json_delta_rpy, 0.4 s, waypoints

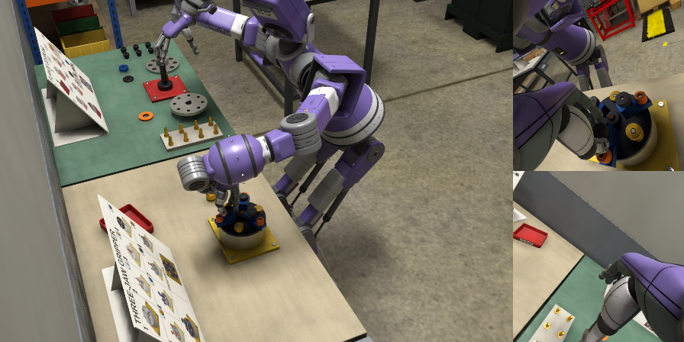R 422 -156 331, 0 0 -100, 100 0 0, 96, tips 15 -12 123, 21 106 124, 4 106 125, -13 107 122. L 484 355 119, 0 0 -100, 86 51 0, 18, tips 14 -30 124, 24 -63 125, 6 -63 125, -10 -40 63. Base. Camera 888 1447 1211, -32 -70 -64, -90 43 -2

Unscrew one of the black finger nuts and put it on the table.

{"right": {"position": {"x": -0.7, "y": -0.1, "z": 0.7}, "rotation": {"roll": 0.0, "pitch": -0.1, "yaw": 0.0}}, "left": {"position": {"x": -0.6, "y": -0.2, "z": 0.5}, "rotation": {"roll": -0.1, "pitch": 0.1, "yaw": 55.0}, "grip": 0.04, "thumb": {"thumb_x": 5.4, "thumb_y": -34.0, "thumb_z": -15.5}, "index": {"index_x": -2.8, "index_y": 17.1, "index_z": -7.0}, "middle": {"middle_x": -0.3, "middle_y": 16.1, "middle_z": -7.8}, "ring": {"ring_x": 0.0, "ring_y": -0.2, "ring_z": -4.9}}, "base": {"forward": 0.1, "left": -0.3, "turn_left": 0.0}}
